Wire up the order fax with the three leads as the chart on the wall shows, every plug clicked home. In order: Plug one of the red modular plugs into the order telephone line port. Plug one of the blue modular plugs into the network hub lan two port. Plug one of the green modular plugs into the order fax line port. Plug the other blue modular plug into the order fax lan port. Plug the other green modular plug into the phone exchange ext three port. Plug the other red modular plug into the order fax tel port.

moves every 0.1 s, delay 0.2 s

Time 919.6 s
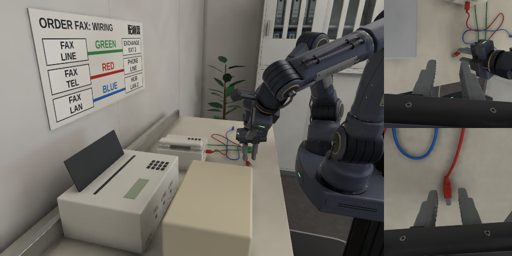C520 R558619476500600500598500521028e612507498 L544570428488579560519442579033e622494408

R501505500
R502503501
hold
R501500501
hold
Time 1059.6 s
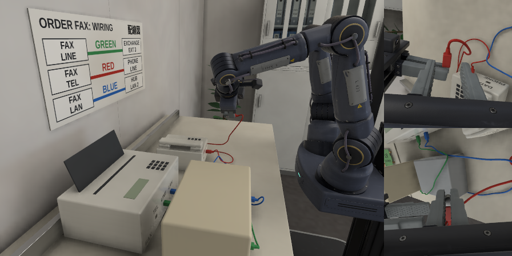C520 R531569468474570434526571565007e620500511 L536563462525570567486571431035e596498421

L504507508500501501496
L504507509500500501495
L504506508
L504505506
L503503504
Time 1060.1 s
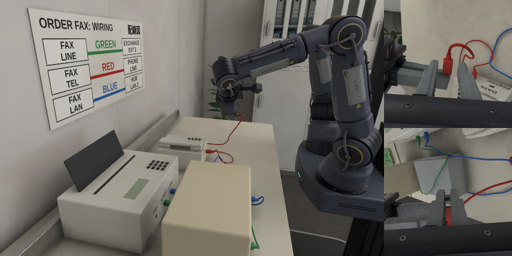C520 R531569468474570434526571565007e620500511 L537567466525570567485571431027e597498422

L502502503500501500500
hold
L501500501
hold
L501499501500500500473
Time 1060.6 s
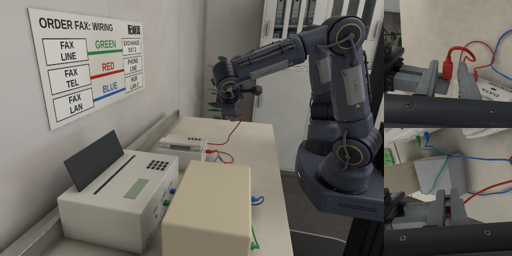C520 R531569468474570434526571565007e620500511 L538569467525570567484571431027e596498423

hold
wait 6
R501499500500500500521
hold
hold
hold
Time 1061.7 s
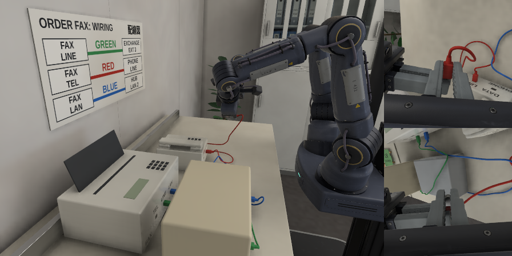C520 R531569468474570434526571565007e620500511 L538569467525570567484571431013e596498423

hold
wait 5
R501499501
R501499502
R500497504
R500495506
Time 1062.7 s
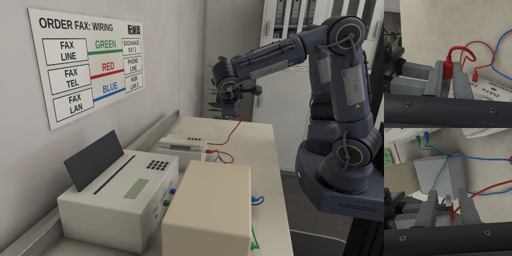C520 R531569468474570434526571565028e620500511 L538569467525570567484571431013e596498423

R499493508
R499491510
R499491510
R499492509
R500494506
